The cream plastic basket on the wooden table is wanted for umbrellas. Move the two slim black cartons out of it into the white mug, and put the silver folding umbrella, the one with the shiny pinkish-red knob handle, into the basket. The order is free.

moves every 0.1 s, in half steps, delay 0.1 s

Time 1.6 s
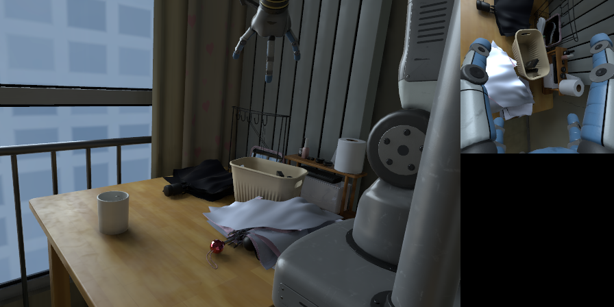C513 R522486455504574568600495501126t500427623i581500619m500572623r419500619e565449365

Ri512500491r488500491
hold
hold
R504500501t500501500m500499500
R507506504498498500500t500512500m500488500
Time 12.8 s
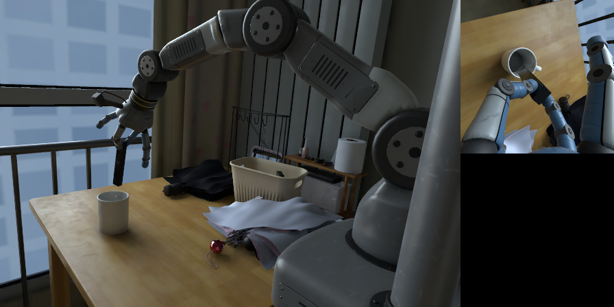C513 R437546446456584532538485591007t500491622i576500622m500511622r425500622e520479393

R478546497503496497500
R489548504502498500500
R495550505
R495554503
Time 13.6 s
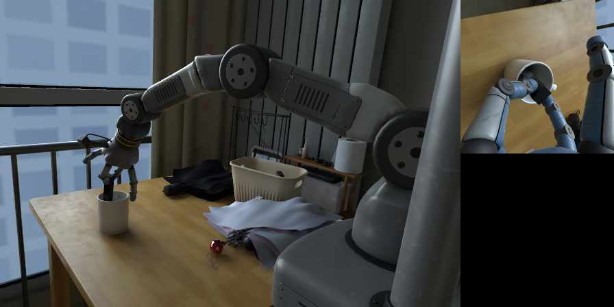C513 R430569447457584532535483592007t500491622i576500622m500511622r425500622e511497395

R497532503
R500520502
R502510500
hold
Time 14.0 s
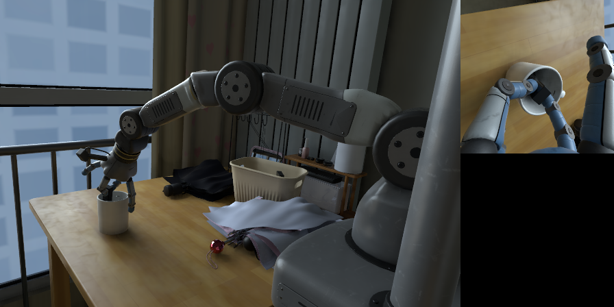C513 R429576447457584532535483592007t500491622i576500622m500511622r425500622e510503396

hold
Rt500518488m500472479
Rt500506497m500489495
Rt500499500m500501500
Rt500497500m500503500
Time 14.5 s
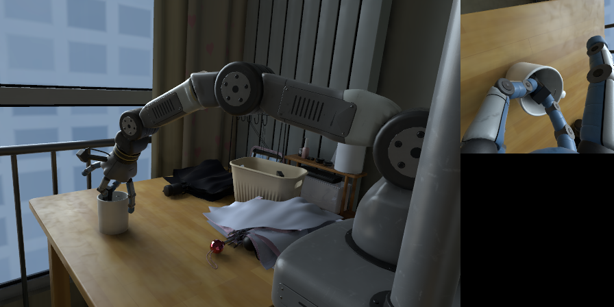C513 R429576447457584532535482592009t500490623i576500622m500512623r425500622e510504396

Rt500496500m500505500
Rt500492500i510500494m500507500r490500495
Rt500492500i515500491r488500494
Rt500495500i514500491m500503500r486500491
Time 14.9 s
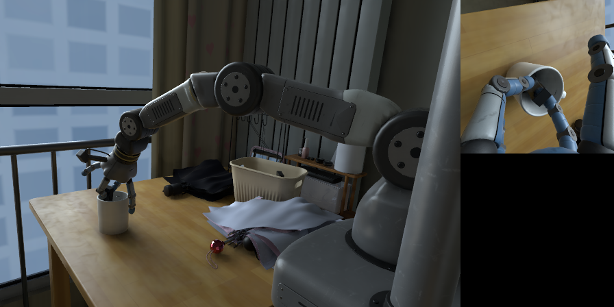C513 R429576447457584532535483592020t500484623i580500620m500517623r420500620e510504396

R502494500i511500492r488500491
R504486499i508500494r492500493
R507474497r492500493
R510454494
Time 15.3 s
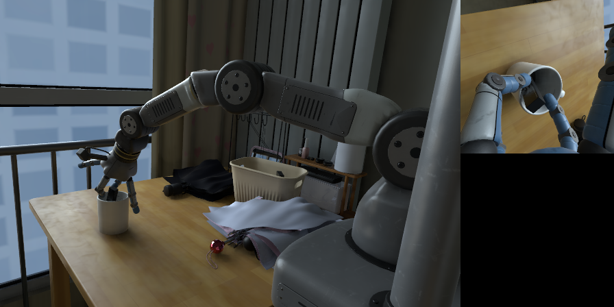C513 R430575447457584532535483592026t500480623i594500610m500519623r410500614e510503396

R512436490i501500499
R515416489r497500497
R522404493r497500497
R543408501500504498500
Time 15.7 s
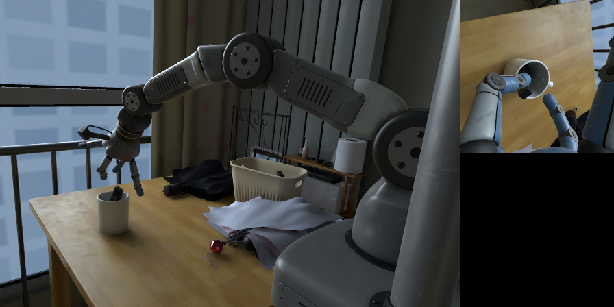C513 R432560445456584533535482592026t500480623i596500609m500519623r407500611e512492394

R565426512501508496500
R584454527501512494500
R595478535501514494500
R600492540501516494500
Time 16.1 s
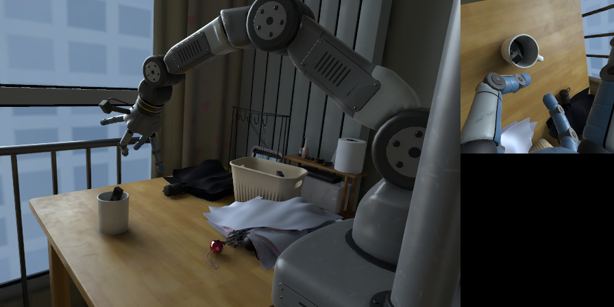C513 R446547449461585536540481589026t500480623i596500609m500519623r407500612e521477393

R602496541503516495500
R602496541504516493500
R602496541502516492500
R602496541501516494500
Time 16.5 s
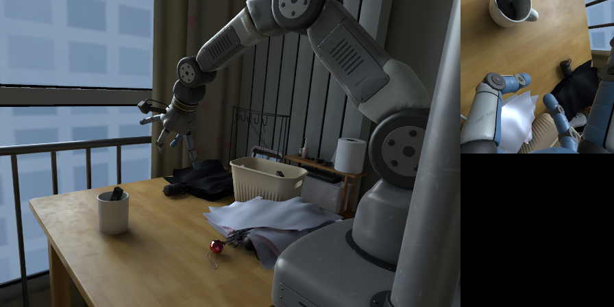C513 R468547458469585542549477584026t500480623i596500609m500519623r407500612e531469394

R602496541503516495500
R600496540504516493500
R600496540502514492500
R600496540501516494500
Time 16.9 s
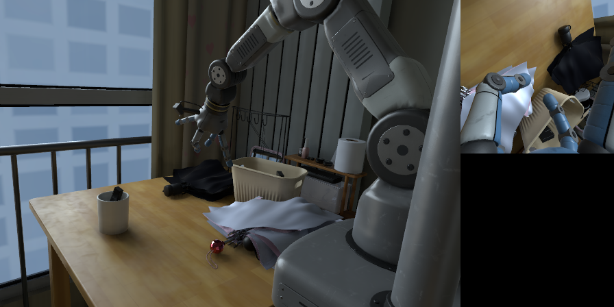C513 R489546467478586546558473577026t500480623i596500609m500519623r407500612e539464395

R602496541503516495500
R600496540504516493500
R600496540504516493500
R600496540503516495500
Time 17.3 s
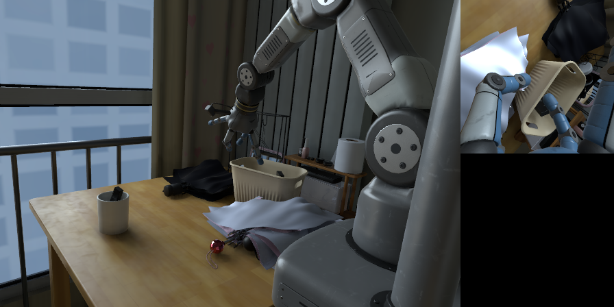C513 R510546476487586550565469570026t500480623i596500609m500519623r407500612e547462397

R602496541503516495500
R600496538502516492500
R598496538502516492500
R588496536503514495500
